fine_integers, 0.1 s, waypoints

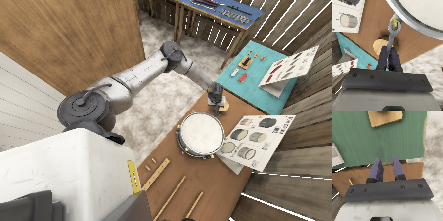R -151 -109 133, -28 -24 -93, -45 89 -9, 27. L 629 271 187, 35 -20 -92, -68 61 -40, 9. Base. Head 70 64. Camera 181 58 867, 15 41 -90, 94 -35 0
-15103,-10880,13309,6281,-27304,2475,2700,62882,27075,18678,-11881,26034,-4912,856,0,0,0,12147,11197

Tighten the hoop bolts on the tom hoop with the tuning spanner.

-15047,-10815,13352,6212,-27260,2578,2700,63482,26837,18480,-12458,27169,-3034,4,3,16,-1,12092,11198
